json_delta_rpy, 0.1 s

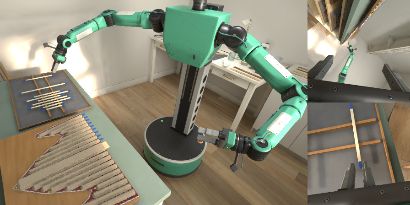R 594 -717 56, 48 -14 -86, -28 -96 0, 16. L 566 335 127, 26 -96 -8, 57 8 82, 110. Base. Camera 1116 455 628, -69 -45 -57, -59 80 8

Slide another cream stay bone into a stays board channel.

{"right": {"position": {"x": -1.2, "y": -0.3, "z": -5.3}}}
